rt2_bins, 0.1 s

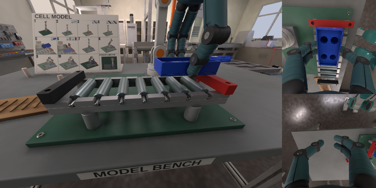R 301 -398 191, 0 0 -100, -16 99 0, 26, tips 0 -22 146, 12 21 147, -12 21 147. L 382 -67 101, 4 0 -100, -99 -14 -4, 51, tips 0 34 145, 12 -34 147, -12 -34 147. Base. Head 3 30. Camera 188 5 138, 87 5 -50, 6 -100 0

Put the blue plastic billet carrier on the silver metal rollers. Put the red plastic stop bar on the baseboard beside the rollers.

0 128 128 128 128 128 128 203 128 128 128 128 128 128 128 128 128 128 129 128 128 126 128 184 128 128 128 128 128 128 128 128 128 128 128 128 128 128
